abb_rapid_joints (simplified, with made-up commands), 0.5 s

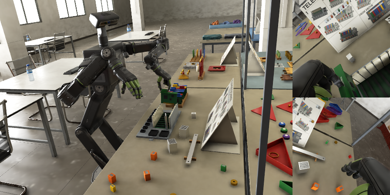R joints 8 74 28 122 -113 101 -142, 381 -452 337, 0 0 -100, 94 -34 0, 96, tips 15 -12 123, 21 106 124, 4 106 125, -13 107 122, -28 104 102. L joints 93 21 -99 118 57 -86 100, 419 7 193, -9 -1 -100, -100 0 9, 20, tips 15 -23 124, 15 -71 125, 6 -45 63, -10 -42 56, -22 -42 51. Torso joints 466. Base. Camera 855 -1504 756, -33 87 -36, 94 32 -10
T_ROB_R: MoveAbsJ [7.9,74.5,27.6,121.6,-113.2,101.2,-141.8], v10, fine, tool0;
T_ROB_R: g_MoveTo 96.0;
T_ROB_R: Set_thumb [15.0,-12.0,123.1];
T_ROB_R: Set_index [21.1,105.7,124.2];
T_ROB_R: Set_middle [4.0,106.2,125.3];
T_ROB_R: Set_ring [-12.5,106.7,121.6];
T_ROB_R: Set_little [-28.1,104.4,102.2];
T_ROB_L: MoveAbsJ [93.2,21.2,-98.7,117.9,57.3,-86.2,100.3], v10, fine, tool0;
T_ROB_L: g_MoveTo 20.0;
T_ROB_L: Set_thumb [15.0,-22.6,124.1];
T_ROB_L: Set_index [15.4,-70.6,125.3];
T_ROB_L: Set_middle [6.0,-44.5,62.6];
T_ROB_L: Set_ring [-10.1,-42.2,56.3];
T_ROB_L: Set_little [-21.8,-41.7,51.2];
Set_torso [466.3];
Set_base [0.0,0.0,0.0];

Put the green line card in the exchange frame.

T_ROB_R: Set_thumb [14.9,-11.9,123.1];
T_ROB_L: MoveAbsJ [92.6,21.1,-99.4,118.3,55.6,-86.2,101.1], v20, fine, tool0;
T_ROB_L: g_MoveTo 4.9;
T_ROB_L: Set_thumb [16.0,-34.2,121.9];
T_ROB_L: Set_index [16.8,-57.8,122.4];
T_ROB_L: Set_middle [6.0,-44.6,62.5];
T_ROB_L: Set_ring [-10.6,-41.7,56.8];
T_ROB_L: Set_little [-21.2,-40.8,51.9];
Set_base [0.0,0.1,0.0];
